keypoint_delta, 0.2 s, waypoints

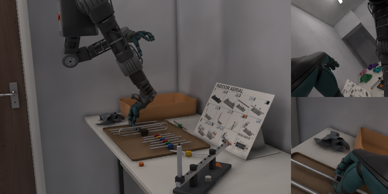R -97 544 1993, -24 97 -9, -35 0 94, 19, tips 15 29 124, 24 62 125, 6 64 125, -10 40 66. L -8 120 1974, 42 71 -56, -42 70 57, 96, tips 15 12 123, 21 -106 124, 4 -106 125, -13 -107 122. Base. Camera 579, -1 20 98, 100 4 0

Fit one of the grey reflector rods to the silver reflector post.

R499470491496500514508500482t502520494i498491497m500493496r500500498 L500501500 B500500500
